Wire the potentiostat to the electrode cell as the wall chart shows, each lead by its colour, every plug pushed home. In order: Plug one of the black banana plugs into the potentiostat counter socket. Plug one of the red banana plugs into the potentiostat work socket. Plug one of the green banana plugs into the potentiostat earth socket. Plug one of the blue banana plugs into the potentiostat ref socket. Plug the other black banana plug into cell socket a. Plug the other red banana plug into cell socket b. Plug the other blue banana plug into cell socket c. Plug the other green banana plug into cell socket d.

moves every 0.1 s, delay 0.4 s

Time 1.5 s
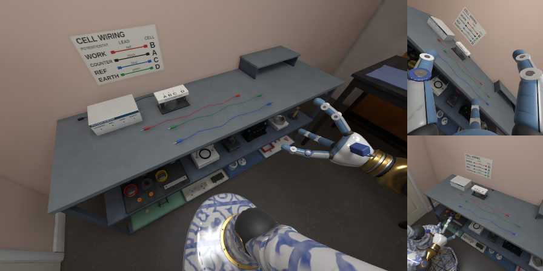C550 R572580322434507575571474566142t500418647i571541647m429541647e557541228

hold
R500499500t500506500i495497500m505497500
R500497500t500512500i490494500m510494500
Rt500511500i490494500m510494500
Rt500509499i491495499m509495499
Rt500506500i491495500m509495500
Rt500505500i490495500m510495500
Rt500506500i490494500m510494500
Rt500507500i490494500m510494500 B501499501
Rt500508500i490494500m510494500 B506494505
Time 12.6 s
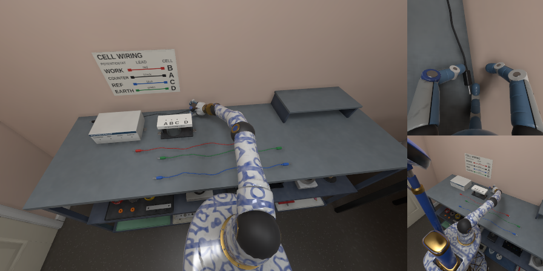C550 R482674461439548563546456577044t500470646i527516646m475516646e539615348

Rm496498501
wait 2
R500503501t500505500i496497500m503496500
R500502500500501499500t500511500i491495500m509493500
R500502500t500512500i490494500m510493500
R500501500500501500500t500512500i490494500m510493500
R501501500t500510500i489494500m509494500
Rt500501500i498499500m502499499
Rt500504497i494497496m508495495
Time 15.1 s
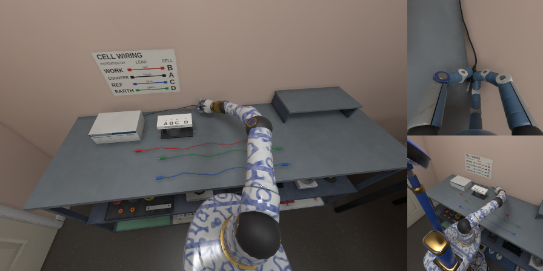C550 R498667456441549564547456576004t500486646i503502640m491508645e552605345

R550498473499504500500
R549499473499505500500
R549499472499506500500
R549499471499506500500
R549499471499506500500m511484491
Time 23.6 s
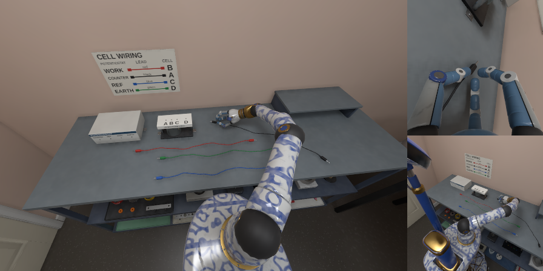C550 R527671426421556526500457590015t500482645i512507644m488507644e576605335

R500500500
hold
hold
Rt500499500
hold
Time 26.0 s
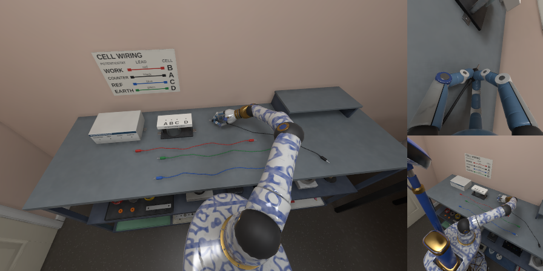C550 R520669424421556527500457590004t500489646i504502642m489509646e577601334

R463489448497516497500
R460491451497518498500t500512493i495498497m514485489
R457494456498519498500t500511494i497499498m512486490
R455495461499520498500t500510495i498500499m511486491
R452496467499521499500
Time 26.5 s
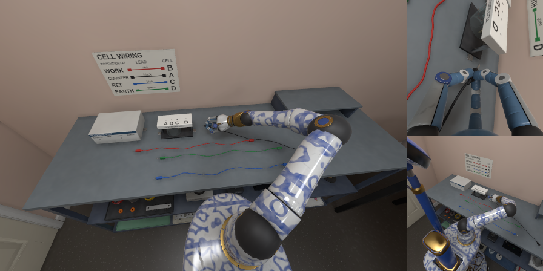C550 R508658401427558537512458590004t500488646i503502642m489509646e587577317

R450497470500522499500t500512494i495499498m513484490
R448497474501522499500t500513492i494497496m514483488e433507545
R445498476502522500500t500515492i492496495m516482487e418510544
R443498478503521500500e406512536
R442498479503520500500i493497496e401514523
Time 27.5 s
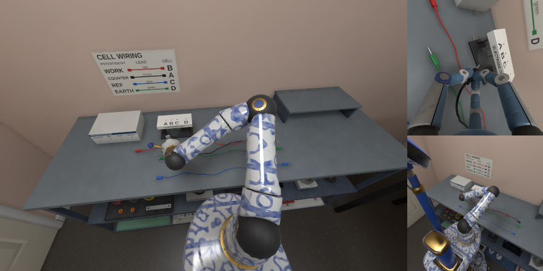C550 R454652365475559577571458556004t500488646i502502641m488508646e537577339

R473500492t499516491i495498497m516482486
R487500497
R495500500501500500500t499512494i501502502m511485491
hold
hold
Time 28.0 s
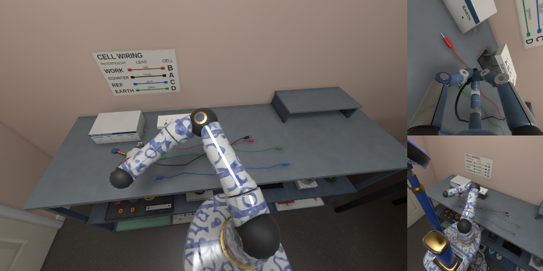C550 R427652357493554584583457534003t500488646i502502641m488508646e498587335

Rt499512494i501500500
hold
hold
B500501500
B499505500
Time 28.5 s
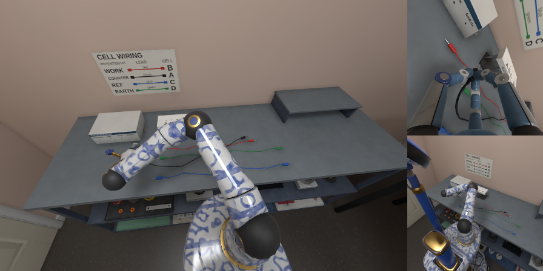C550 R422651356494553585584457533005t500488646i503503643m488508646e494588334

B497510500
B495515500
B493520500
B492525500
B490530500
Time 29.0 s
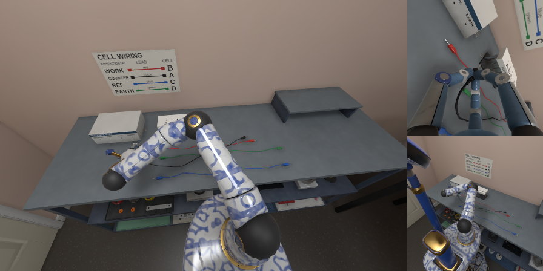C550 R422651356494553585584457533005t500488646i504503643m488508646e494588334

Rt499513493 B489534500
B488537501
B487538501
B487540500
B487542500
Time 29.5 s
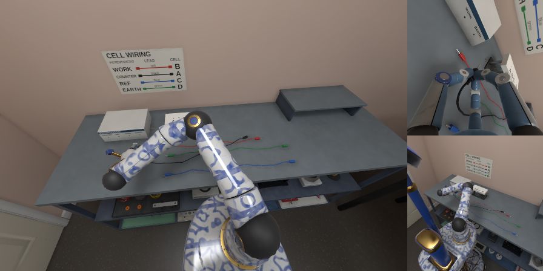C550 R422651356494553585584457533005t500488646i504503643m488508646e494588334

B487541500
B486541500
B487540500
B488538500
Rt499513493i501499500m512485490 B489535500
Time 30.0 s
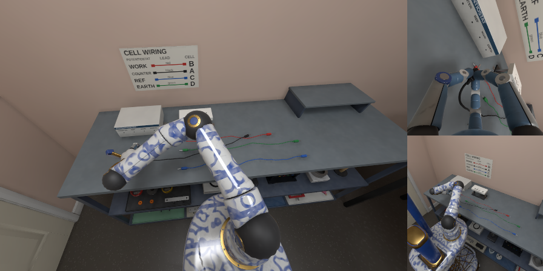C550 R422651356494553585584457533005t500488646i504503643m488508646e494588334

B490531500
B491527500
B492523500
Rt499510495i503501501m509488493 B494519500
Rt499508496i504502502m507490494 B496513500
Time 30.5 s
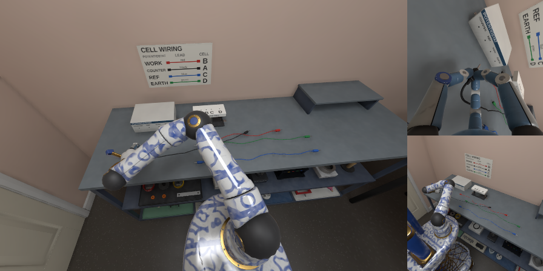C550 R422651356494553585584456533005t500488646i504503643m488508646e493588333

Ri498500499m508491494 B498507500
hold
hold
hold
R500500501t499508496i501500500m508489494
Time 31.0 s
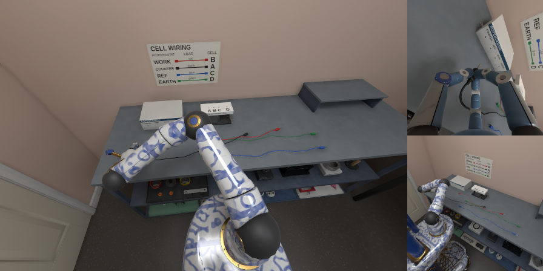C550 R422651356494553585584456533007t500488646i507503643m488508646e494588334

R500503507t499510495i499499499m510487493
R499506515t499511494i496498497m512486491
R497512528t499508496i499499499m508490494
R496518539t499508496i501501501m508489494
R496521548t499510495i499500500m510487493e506518509
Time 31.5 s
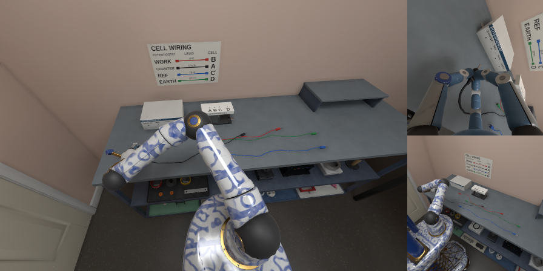C550 R422651356494553585584457533005t500488646i504503642m488509646e494588334

R496522550t499511494i497498498m512486491e506521509
R496522549500500501500t499512493i494496496m513485490
R496519545t499514492i493496495m515484488
R497513534t499515492i491495494m517483487
R499509521t499515492
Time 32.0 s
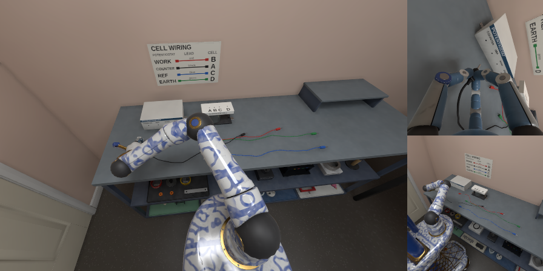C550 R421659373495553585584456533005t500488646i504503642m488509646e496593337

R499504510t499515492i492495495
Rt499513493i496497497m514484489
Rt499511494i499499499m511486491
Rt499511494
Rt499511494
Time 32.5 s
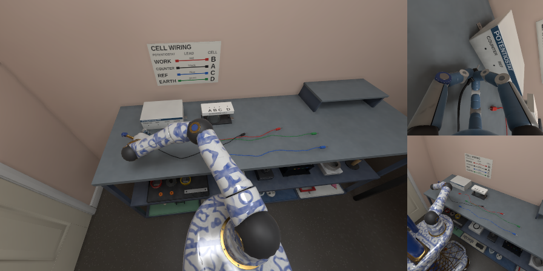C550 R419667394495553585584456532003t500488646i503502641m488508646e496601338

Rt499512494
hold
hold
R498498505t499512494i499500500
R495497511500499500500
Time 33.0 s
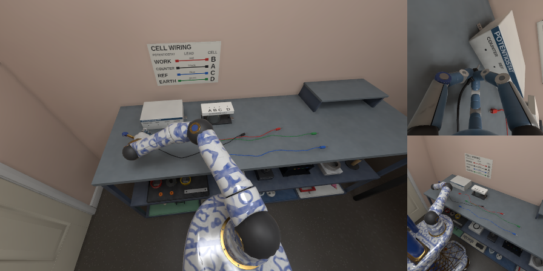C550 R419668394494553585584457533004t500488646i503502641m488508646e496601338

R493497515500499501500
R492497516501499501500
R493497514501499501500t499513494i498499499m512485491
R494497511t499514492i496497497m514484489
R497498508500499501500t499513493i498499499m512485490
R499500506t499512494i500499500m511485491
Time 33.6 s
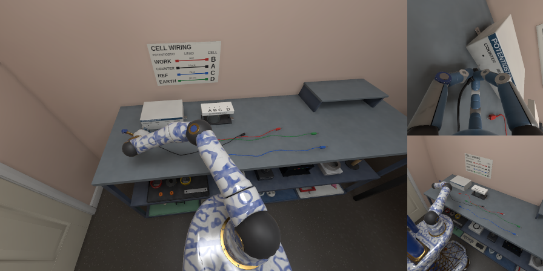C550 R417667399494553585584457533004t500488646i503502642m488508646e495602338

R501501506t499512494
R502503507t499512494
R501502507
R500499507
R499499507
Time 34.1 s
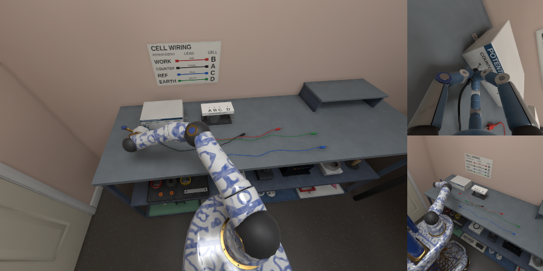C550 R415666404492552585584458534004t500488646i503502642m488508646e494603338

R499499507t499513492i497499498m513484489e501506501
Rt499515492i495497497m515483488e501505501
Rt499516491i493496496m517482487
R500499502t499516491
Rt499515492m516483488
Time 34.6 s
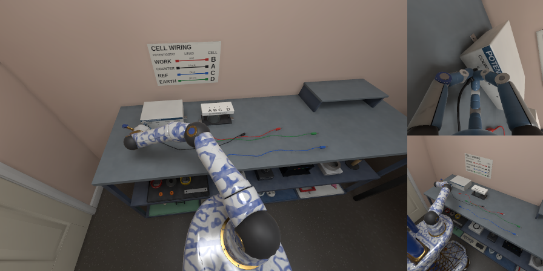C550 R415666407492552585584458534004t500488646i503502642m488508646e493604338

Rt499515492i494497496
Rt499516492
Rt499516491m516483487
Rt499516491
Rt499519489i491495494m520481484
Rt499521487i488494491m523479480
R500500503t499522486i488493490m524479479
Rt499522486
R501501504t499522486m523479480
R501502508t499521487m523480481
R501503511t498520487
R501503513t498521487i488494491
R501503514t498521487i489494492m523480481
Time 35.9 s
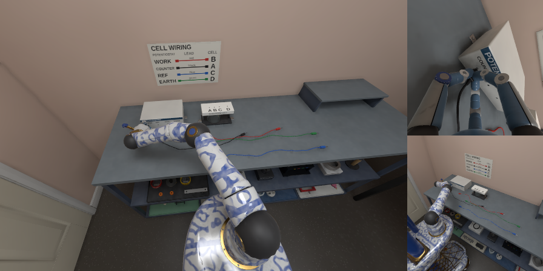C550 R415666408492552585584458534003t500488645i502501641m488507646e494606338

Rt498521488
Rt500520488i486492489m526485481
hold
hold
hold
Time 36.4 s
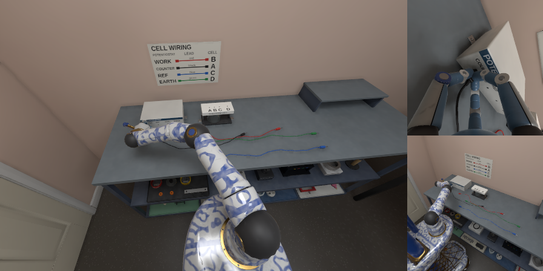C550 R414666411492552585584458534003t500488645i502501640m488507646e493607338

R501502507t500510495i493496495m514492492
R501501504t500499500i500500501m500499500
R501500502i501501500m499500500
R501500500t500499500i502501501m499500500
R500499499t500499500i503502501m498500500
R500497499t500498500i503502501m497501500
R501491496t500495500i508505503m495502500
R504484491500499500500t500495500i510506504
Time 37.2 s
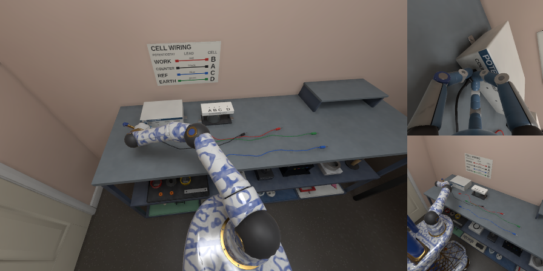C550 R415666411492552585584458534005t500486646i502501640m487508646e493606338

R514476485500496500500i510506504m498501500
R526472480500492499500i508505503
R537476484499485499500i505503502e560464513
R543484490498478499500m500500501e573468511
R544490496498474499500e577473505
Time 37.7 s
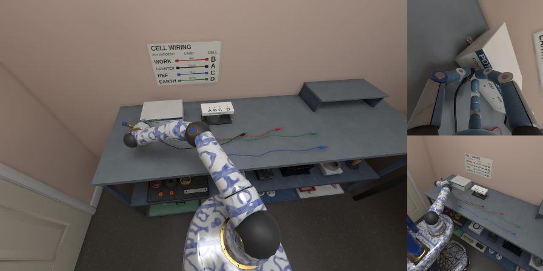C550 R415663408491552585584458535017t500481646i509505643m483510646e495603338

R541494498498473499500e574479498
R539495500499472499500
R538497502499472499500
R537499502499471500500
R535499502499471500500
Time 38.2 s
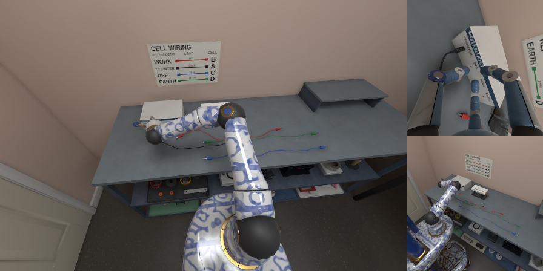C550 R431653401471553580571457555025t500479646i517510646m482510647e526586343

R536500504499471500500
R536501504499471500500
R537503505499471500500
R538504505500472500500
R540508505500472501500
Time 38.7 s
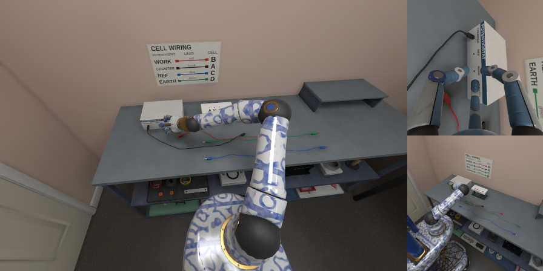C550 R450653400438556555534456583025t500479646i517510646m482510647e556578336

R542514505500473501500
R541524505500479500500
R536530504500485500500
R523529502500492500500
R510523501
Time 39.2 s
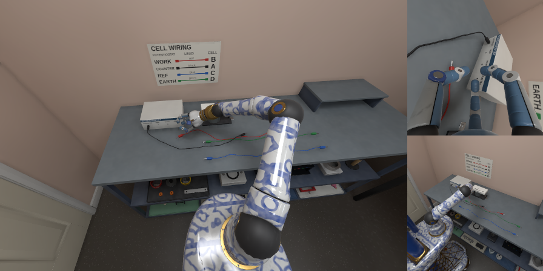C550 R472655401418556513484457589025t500479646i517510646m482510647e562579335

R502512500
hold
hold
hold
hold
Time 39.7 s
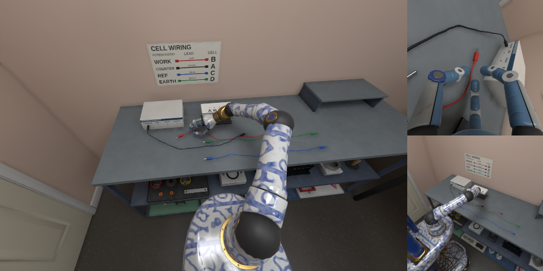C550 R487668401418556494464457583025t500479646i517510646m482510647e563593339

R497501500500499500500
R492501500500497500500
R485503500500493500500
R478505500500489500500
R473507499500488500500
R472508498500489500500
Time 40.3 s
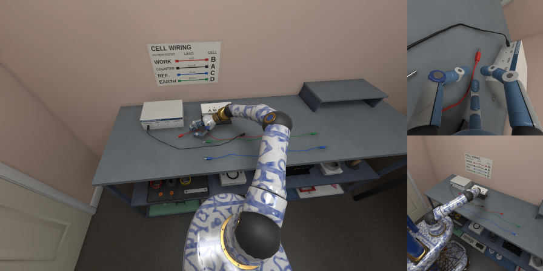C550 R486669402418556493464457583025t500479646i517510646m482510647e563594340

R474509496
R478510496
R486510497500500500500
R493508499
hold
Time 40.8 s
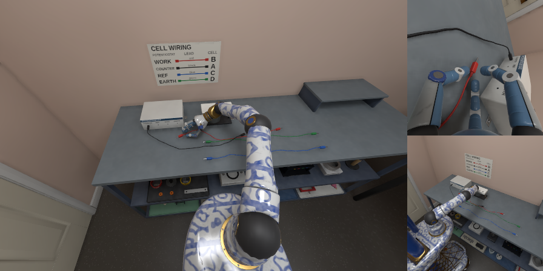C550 R474672401421557478449457574025t500479646i517510646m482510647e550603345

R500501499t500500501
Rt500499501
hold
hold
R498501499t500504501i496498501m505497500
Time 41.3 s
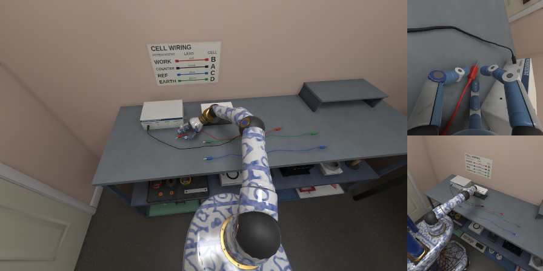C550 R468676400421557477448457574024t500480646i517510646m482511647e545606347

R497502498i492495501
R497502498t500504500i496498500m505496499
R498502499t500505500i495497499m505496499
Rt500503499i495497497m505496497
R499502500t500508496i488493493m512492493
Rt500513492i483490489m519487487
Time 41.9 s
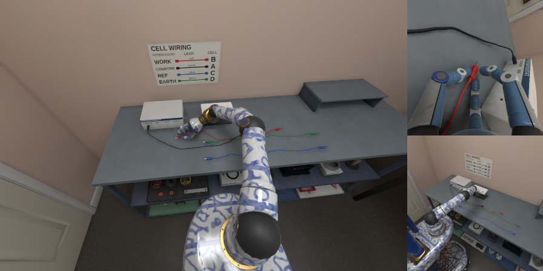C550 R468676399421557477448457574017t500484647i515508647m485509647e546606347

Rt500514492i486492490m519486487
Ri489494492
R500499500m517486487
R500492500
R500483500500502499500t500511494i492496495m514487490
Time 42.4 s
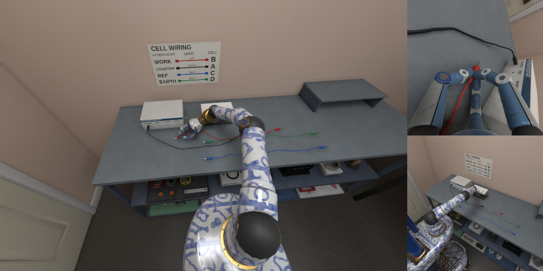C550 R467677399421556477448457574005t500488646i505503643m489509646e545606347

R498477499499510495500t500508496i496498498m511488493
R497475498499519491500
R496476496499524490500t500510495i495498497m512488491
R495480496499526491500t500512494i494497496m514486490
R494483496499527492500t500513493i492496495m516485488
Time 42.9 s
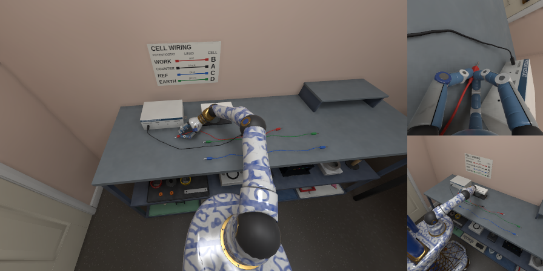C550 R467673399421557478449458575004t500488645i503502642m489509646e546603346

R493485496500528493500t500514492i491495494m517485487
R491487495501528494500
R488489495501528495500
R487491495501528497500
R486493494503529498500i492496495m516484487
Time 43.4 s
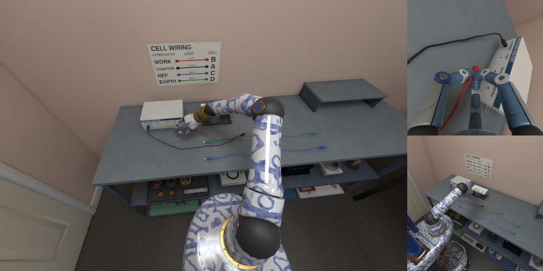C550 R465662399428569510480465592004t500487646i503502642m489508646e549576337

R485495493504529499500
R484497493505528500500
R483500493506528502500e466500497
R482502494507528503500e466508502
R482506497508528503500e463517507
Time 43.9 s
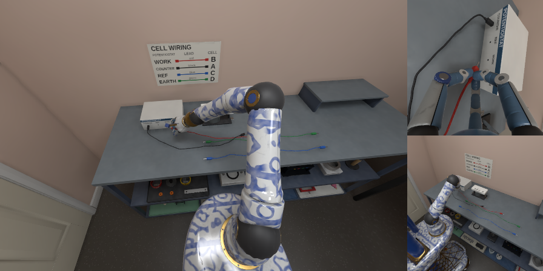C550 R459657397447572546527463589004t500488646i503502642m489508646e536558327

R481511501508527504500
R483518508508524504500
R486522515508519504500i493496495m516483487
R490521517506511502500
R494516514503504501500
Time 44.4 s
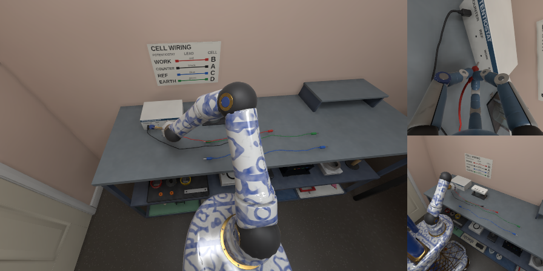C550 R451656396475563574568457560004t500487646i503501642m489508646e518559326

R497509508
R499503503t499513493i497499498m513485489
Rt499511494i500501500m510486491
hold
hold
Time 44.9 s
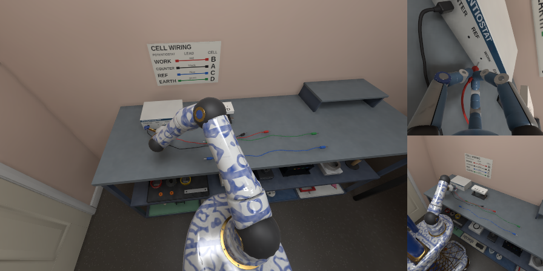C550 R446665403495554584584456533004t500487646i503501642m489507646e504574332

hold
hold
R498500503502504500500
R497500506503508500500
R497501506502506500500t499512494i500500501
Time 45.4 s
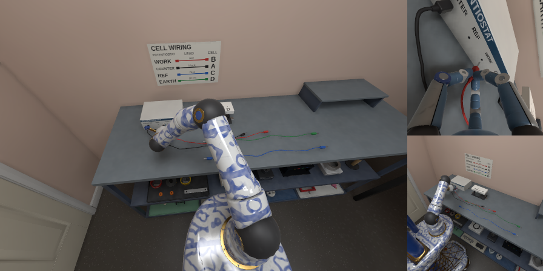C550 R446666403494553584584456533004t500487646i503502642m488507646e503575332

R500501505t499512494
R502502506t499512494
R502503507t499512494
R500502507t499512494
R499500507
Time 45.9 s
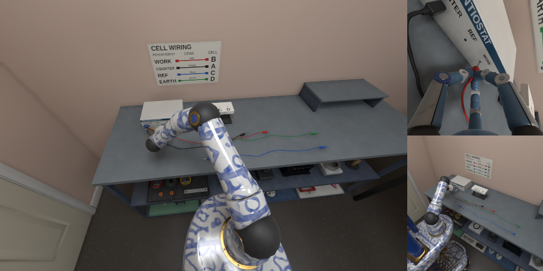C550 R445666406500551586586456526005t500487646i503502642m488507646e500578332

R499499507t499513493i499499499m512485491
R499498508t499514492i497498497m514484489
Rt499515491i495496496m516483488
Rt499516491i494496496m517483487
Rt499515492
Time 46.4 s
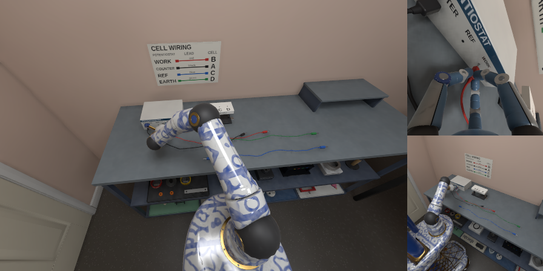C550 R445667409500551586586456526005t500487646i504502643m488507646e500580334

R500500502t499515492i495496497m516483488
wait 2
R500500503t499520488i490494493m522480482
Rt499522486i489493491m523479480
R500501504t499522486
R500501505t499522486m523479480
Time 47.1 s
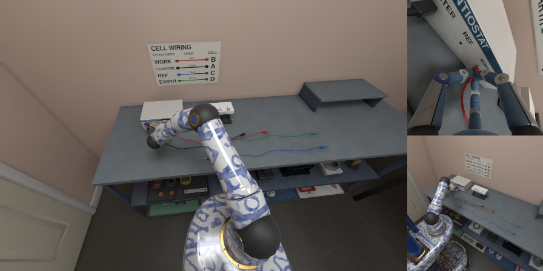C550 R445666410500551586586456526004t500487645i503502642m488507646e500580334

R500502508t499520487i489493492
R500503511t499520488m523480481
R500503513t499520488i490493493
R500503514t500519489i485491488m526486482
R500503511
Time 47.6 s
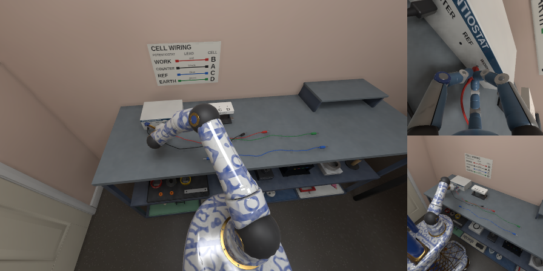C550 R445667411500551586586456526004t500488645i503502642m488507646e500580334

hold
hold
hold
hold
R500503506t500510495i493496495m513491492
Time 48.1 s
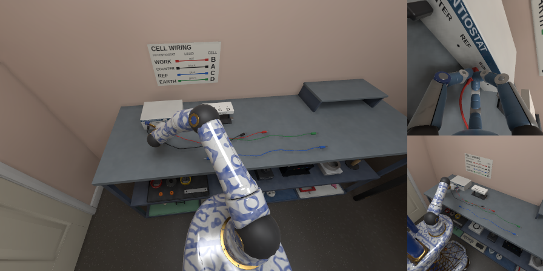C550 R444666414500551586586456526002t500488645i501501639m490508645e499582335

R500502504t500499500i499500500m501500500
R500501502i501500500m499500500
R500500501t500498500i502501500m499500500
Rt500498500i503501501m498500500
R500498499t500498500i503502501m497501500
R500491496t500497500i503502501m496501500
R503484492m498501500
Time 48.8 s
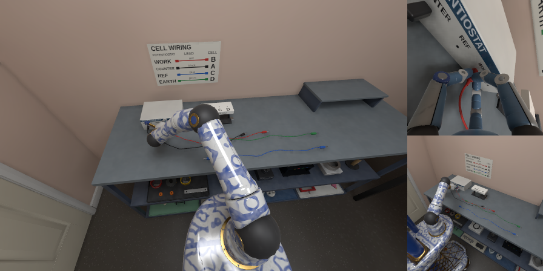C550 R444666413500551586586456526003t500487645i500501639m489510646e500581334

R513477483499498500500t500498501i507504503m498500500
R525473477498495499500t500498501i510505504m498500500e529462490
R536476479495488498500t500497501i510505505m497500501
R541484484492481496500i508504504
R543491487491477496500m498500501
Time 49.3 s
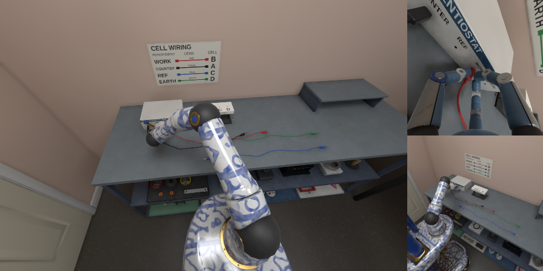C550 R445663411500551586586456526011t500483645i504503640m485511646e501578333

R542493490492475496500i503502501
R540495492492474497500i502501501
R539497494493473497500
R538498495494472498500
R537498496495471499500
